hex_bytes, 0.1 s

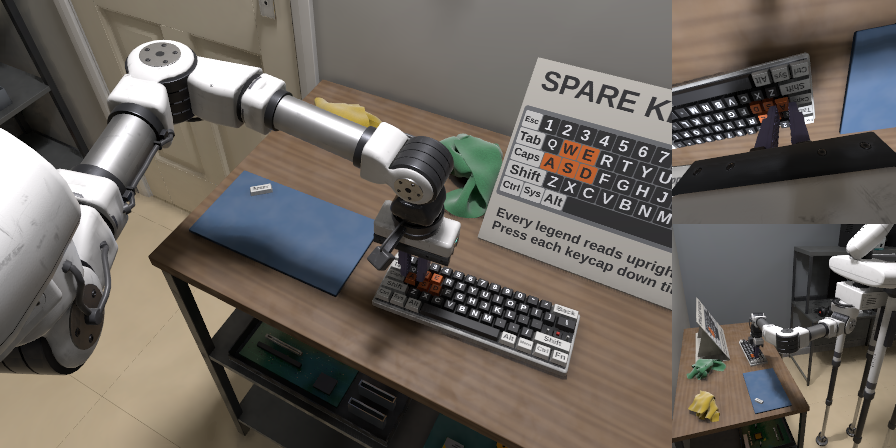R 84 702 514, 2 100 6, -90 -1 43, 15. Base. Camera 1571, -4 75 66, 100 5 0

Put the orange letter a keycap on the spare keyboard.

7FE7FC820800800800E1B800800800
